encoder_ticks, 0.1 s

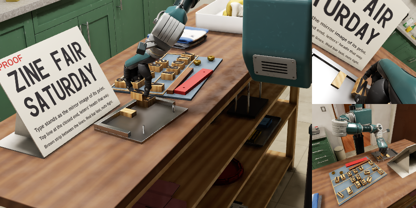R joints 94 23 -105 122 50 -88 110, 458 34 67, 0 0 -100, 99 -11 0, 23, tips 15 20 124, 15 72 125, 7 45 63, -10 42 56, -22 42 51. Torso joints 681. Base. Camera -291 1236 664, 45 -79 -41, -88 -48 -5
3119,2306,849,3436,2622,1045,3304,23,15,20,124,15,72,125,7,45,63,-10,42,56,-22,42,51,681,0,0,2048

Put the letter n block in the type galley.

3108,2302,842,3430,2608,1050,3307,8,16,33,122,16,60,123,7,45,63,-10,43,56,-21,41,51,681,0,0,2048
